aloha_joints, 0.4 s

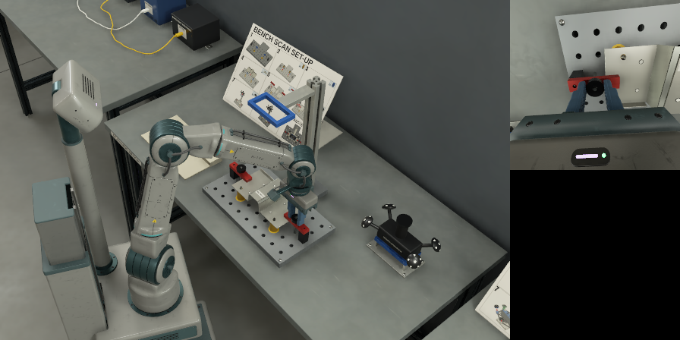R joints -50 14 -59 104 13 69 145, 489 -1 91, 0 0 -100, -38 93 0, 29. Torso joints 271. Base. Camera 4 -1141 1504, 21 68 -70, 96 -28 2
[-0.876, 0.243, -1.027, 1.818, 0.222, 1.206, 2.535, 0.26, 0.271, 0.000, 0.000, 0.000]

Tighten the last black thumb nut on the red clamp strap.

[-0.877, 0.243, -1.027, 1.818, 0.222, 1.206, 2.539, 0.58, 0.271, 0.000, 0.000, 0.000]
